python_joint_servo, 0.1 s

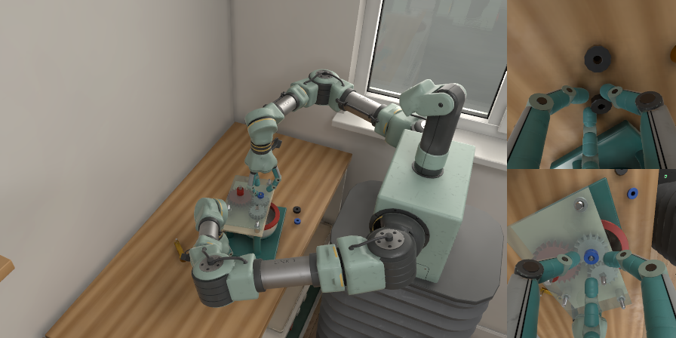R joints 92 27 -90 104 -124 110 82, 472 -87 1057, -1 0 -100, -76 64 1, 33, tips 0 -25 147, 21 13 146, -22 12 146. L joints 77 29 -97 90 -129 92 37, 518 138 895, 0 0 -100, 100 1 0, 21, tips 0 21 147, 11 -6 143, -18 -13 147. Torso joints 455. Base. Camera 34 899 2039, 33 -69 -64, -90 -43 0
right.servo_j([1.607, 0.464, -1.568, 1.823, -2.156, 1.925, 1.437])
right.gripper.move(0.033)
right.move_thumb(0.000, -0.025, 0.147)
right.move_index(0.021, 0.013, 0.146)
right.move_middle(-0.022, 0.012, 0.146)
left.servo_j([1.350, 0.499, -1.697, 1.574, -2.253, 1.601, 0.644])
left.gripper.move(0.021)
left.move_thumb(0.000, 0.021, 0.147)
left.move_index(0.011, -0.006, 0.143)
left.move_middle(-0.018, -0.013, 0.147)
torso.move(0.455)
base.move(0.000, 0.000, 0.000)

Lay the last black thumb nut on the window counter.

right.servo_j([1.566, 0.463, -1.581, 1.825, -2.185, 1.893, 1.455])
right.gripper.move(0.034)
right.move_index(0.022, 0.013, 0.146)
left.servo_j([1.349, 0.498, -1.697, 1.572, -2.253, 1.600, 0.644])
left.gripper.move(0.029)
left.move_thumb(0.000, 0.025, 0.147)
left.move_index(0.016, -0.009, 0.144)
left.move_middle(-0.023, -0.014, 0.147)
